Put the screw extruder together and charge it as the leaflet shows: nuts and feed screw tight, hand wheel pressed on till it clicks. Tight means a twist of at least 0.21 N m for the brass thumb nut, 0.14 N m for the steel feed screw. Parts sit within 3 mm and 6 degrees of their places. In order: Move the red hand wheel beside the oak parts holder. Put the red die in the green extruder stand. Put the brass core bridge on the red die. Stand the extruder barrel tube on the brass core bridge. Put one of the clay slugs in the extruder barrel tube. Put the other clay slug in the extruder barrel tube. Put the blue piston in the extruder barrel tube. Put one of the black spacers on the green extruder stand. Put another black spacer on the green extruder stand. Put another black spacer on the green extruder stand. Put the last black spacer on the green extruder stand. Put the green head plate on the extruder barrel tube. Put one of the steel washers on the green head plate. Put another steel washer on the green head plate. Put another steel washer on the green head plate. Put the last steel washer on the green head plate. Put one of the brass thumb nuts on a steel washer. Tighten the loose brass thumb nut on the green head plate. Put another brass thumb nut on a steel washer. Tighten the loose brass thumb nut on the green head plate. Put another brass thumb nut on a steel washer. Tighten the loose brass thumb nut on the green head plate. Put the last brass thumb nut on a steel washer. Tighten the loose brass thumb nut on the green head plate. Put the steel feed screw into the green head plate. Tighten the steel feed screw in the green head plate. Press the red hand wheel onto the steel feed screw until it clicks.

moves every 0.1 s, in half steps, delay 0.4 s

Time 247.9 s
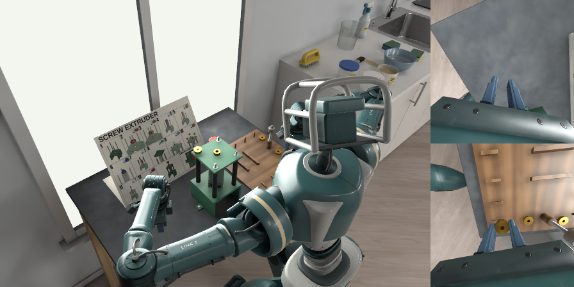C543 R584748505500600501426500567027e658686515 L459752416500600500488500599022e460685341

R450442486500468500500
R427440476500450500500
R413442474500436500500
R411448474500428500500
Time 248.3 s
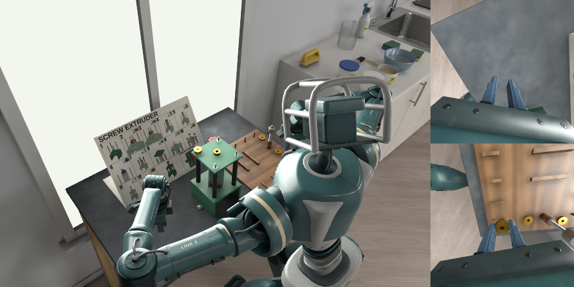C543 R583745504500600500424500565027e656683516 L459752416500600500488500599022e460685341

R415452472500424500500e404462517
R419454473498424502500e412462506
R423456476500424502500
R425456478500424500500
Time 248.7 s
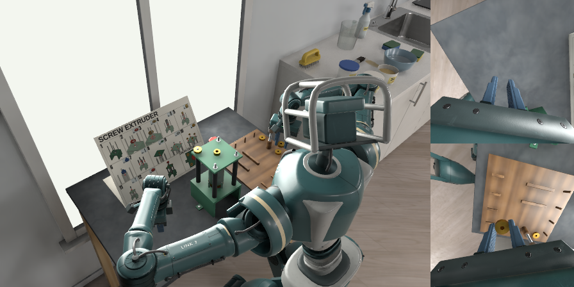C543 R567732500500600500405500530027e635674524 L459752416500600500488500599022e460685341

R426458478500424500500
R426458478500424500500
R425456476500424500500e420482483
R421454475500424500500e419480477
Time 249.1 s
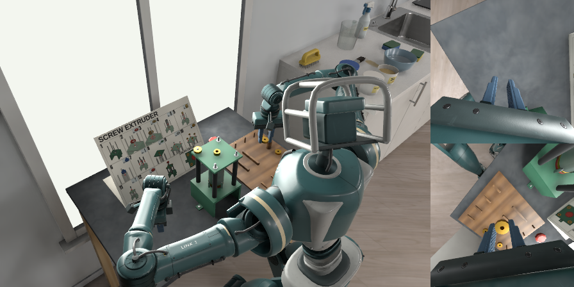C543 R550722494500600500404500472027e616667524 L459752416500600500488500599022e460685341

R415452474500424502500e416484470
R411452474500426500500e413488464
R413456474502438500500e415488458
R419466475502450502500e424490456
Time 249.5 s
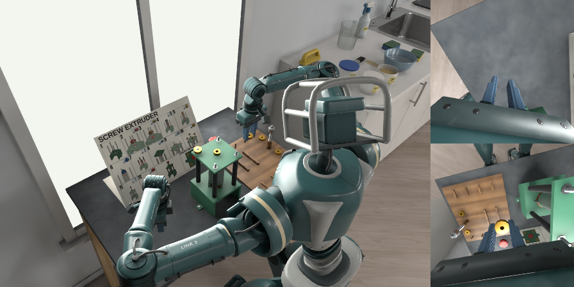C543 R533712489501600499435500424027e598664521 L459752416500600500488500599022e460684341

R442492483500466502500e450500470
R469518491500482500500
R488520498
hold
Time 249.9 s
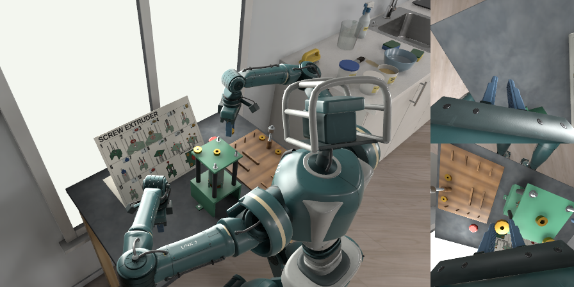C543 R516703484501600499475500403027e583662514 L459752416500600500488500599022e460685341

hold
hold
R502504500
R502508500500500502500
